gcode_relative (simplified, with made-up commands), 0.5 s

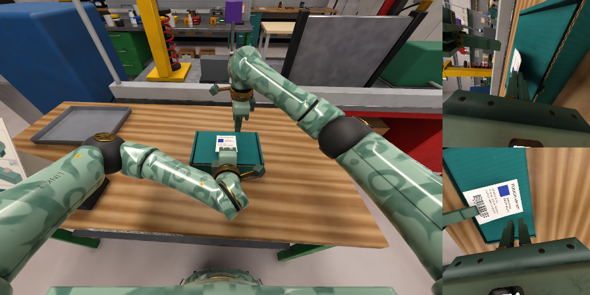R 568 -59 143, 0 0 -100, 100 -1 0, 10. L 478 -19 110, 93 -2 -36, -36 0 -93, 0. Base. Head 0 48. Camera 148 0 501, 66 0 -75, 0 -100 0

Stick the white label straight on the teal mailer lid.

T1 G91 G1 X1.4 Y30.4 Z-45.3 A-0.1 B0.1 C-0.9 S10.0
T2 G91 G1 X-2.8 Y0.4 Z-7.6 A0.0 B0.0 C0.0 S14.0
